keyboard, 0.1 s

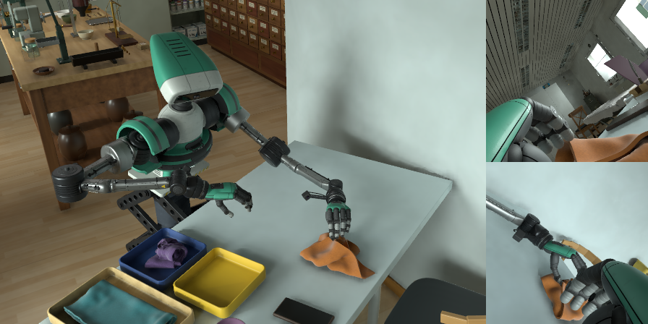R -67 919 1404, 42 91 6, 90 -42 13, 44, tips 14 17 124, 21 76 125, 4 76 125, -13 77 122, -28 79 110. L 229 1016 1367, -9 62 -78, 7 79 61, 43, tips 15 -18 124, 21 -76 125, 4 -76 125, -12 -77 121, -27 -79 109. Base. Camera 1075, -3 47 88, 100 6 0

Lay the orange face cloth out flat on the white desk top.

L> a1 s2
